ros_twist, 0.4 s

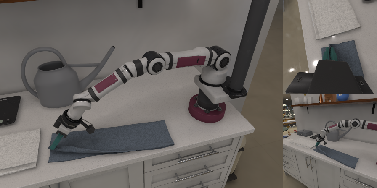R 700 58 961, 58 -8 -81, -34 -93 -15, 4. Camera 526 699 1628, -22 -77 -60, -96 28 -1

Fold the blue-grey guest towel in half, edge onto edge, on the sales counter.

twist: {linear: {x: 0.011, y: 0.011, z: -0.049}, angular: {x: 0.00, y: -0.05, z: 0.05}}
gripper: {position: 0.004}
